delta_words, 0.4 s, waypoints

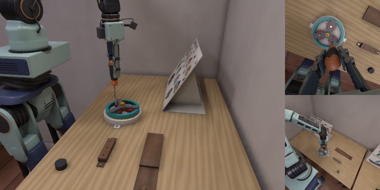R -111 249 769, 0 100 1, 48 0 -88, 31. Base. Camera 466, 0 42 91, 100 1 0

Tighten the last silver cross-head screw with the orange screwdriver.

R down 4 near 2 cw 48 close 11 B500500500
